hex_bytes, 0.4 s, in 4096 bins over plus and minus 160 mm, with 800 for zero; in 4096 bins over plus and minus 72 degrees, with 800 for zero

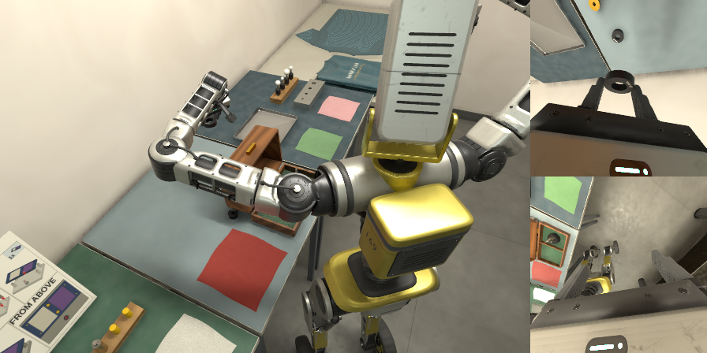R 463 442 860, 0 100 0, 97 0 25, 110. L -235 656 894, -29 87 41, -82 0 -58, 48. Base. Camera 910, -5 73 68, 100 6 0

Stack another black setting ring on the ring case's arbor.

7C28408008008018140007D26E881E8217FF837A75800800824
